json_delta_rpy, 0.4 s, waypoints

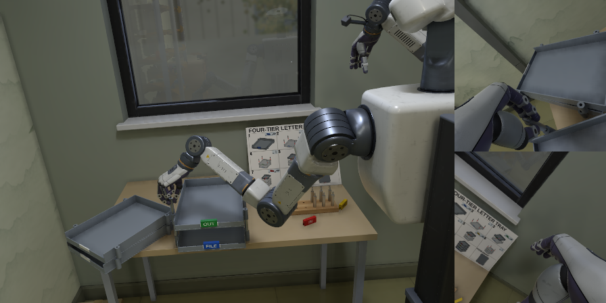R 608 -47 553, 0 0 -100, 100 0 0, 96, tips 15 -12 123, 21 106 124, 4 106 125, -13 107 122, -28 104 102. L 401 667 185, -1 5 -100, 15 -99 -5, 3, tips 15 -37 124, 23 -54 125, 6 -57 125, -10 -43 56, -22 -42 51. Base. Camera -668 455 761, 93 0 -36, -3 -100 -8

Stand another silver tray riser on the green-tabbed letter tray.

{"right": {"position": {"x": 0.0, "y": -0.1, "z": 0.0}}, "left": {"position": {"x": 0.1, "y": 0.0, "z": -5.1}, "grip": 0.00, "thumb": {"thumb_x": -0.2, "thumb_y": -11.0, "thumb_z": -3.5}, "index": {"index_x": -0.5, "index_y": 4.7, "index_z": -1.7}, "middle": {"middle_x": -0.3, "middle_y": 7.9, "middle_z": -3.9}, "ring": {"ring_x": -0.4, "ring_y": 0.5, "ring_z": 0.4}, "little": {"little_x": 0.7, "little_y": 0.8, "little_z": 0.9}}, "base": {"forward": 0.0, "left": -0.1, "turn_left": 0.0}}
